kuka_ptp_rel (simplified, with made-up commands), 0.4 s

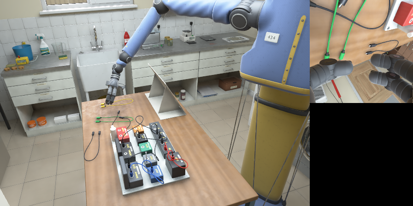R joints -23 96 -30 82 7 28 44, 606 -860 120, 63 31 -71, 29 76 58, 26, tips 0 -25 158, 15 24 160, -15 24 160. Torso joints 947. Base. Camera 1307 313 871, -61 -62 -50, -70 71 -3

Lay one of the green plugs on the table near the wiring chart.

PTP_REL {A1 4.23, A2 -8.02, A3 10.27, A4 -7.18, A5 -21.05, A6 3.02, A7 -9.29}
GRIP(25.6)
SET_base({forward 0.0, left 0.0, turn_left -0.06})
